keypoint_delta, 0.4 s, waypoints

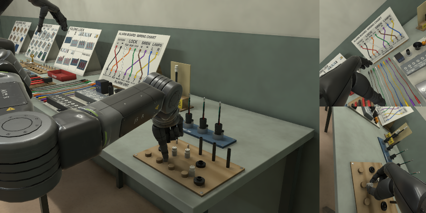R 15 365 695, 14 99 0, 1 0 100, 1, tips 16 35 124, 16 59 125, 7 44 67, -9 40 59, -21 40 53. L -467 92 1320, 0 100 0, -74 0 -68, 96, tips 15 12 123, 21 -106 124, 4 -106 125, -13 -107 122, -28 -104 102. Base. Camera 1197, 0 32 95, 100 0 0

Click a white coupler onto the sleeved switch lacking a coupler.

R500443502500500506500500497t501509497i501491497m500500497r499501498l500501498 L500500500500500500500500500 B500500500
